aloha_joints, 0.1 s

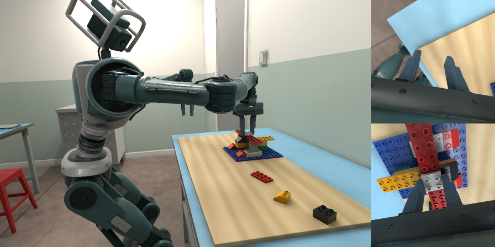R joints 82 37 -77 81 -98 97 -35, 538 -211 104, 0 0 -100, -98 21 0, 31. L joints 85 43 -76 111 -90 101 106, 418 159 143, 0 0 -100, 61 -79 0, 42. Torso joints 336. Base. Camera 20 -905 325, 33 92 -21, 94 -35 -5
[1.478, 0.744, -1.329, 1.943, -1.569, 1.764, 1.851, 0.38, 1.427, 0.649, -1.343, 1.421, -1.705, 1.691, -0.610, 0.28, 0.336, 0.000, 0.000, 0.000]

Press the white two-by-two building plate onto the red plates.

[1.477, 0.740, -1.330, 1.935, -1.570, 1.765, 1.848, 0.39, 1.404, 0.646, -1.353, 1.408, -1.718, 1.666, -0.619, 0.00, 0.335, 0.000, 0.000, 0.000]
